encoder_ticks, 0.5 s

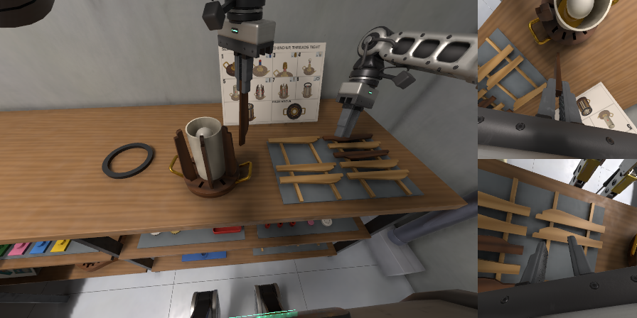R joints 103 48 -110 66 -59 106 -8, 449 -329 142, -44 20 -88, -35 86 37, 31. L joints 122 -9 -117 49 -46 90 -3, 500 -52 261, 0 0 -100, 80 61 0, 7. Torso joints 416. Base. Head -5 48. Camera 119 -7 428, 67 -6 -74, -9 -100 0
3220,2596,794,2803,1379,3252,1954,31,3434,1950,718,2605,1523,3070,2014,7,416,0,0,2048,1990,2593

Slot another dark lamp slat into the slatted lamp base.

3251,2621,767,2867,1296,3194,1752,31,3460,2015,709,2730,1523,3022,1993,0,415,0,0,2048,1991,2593
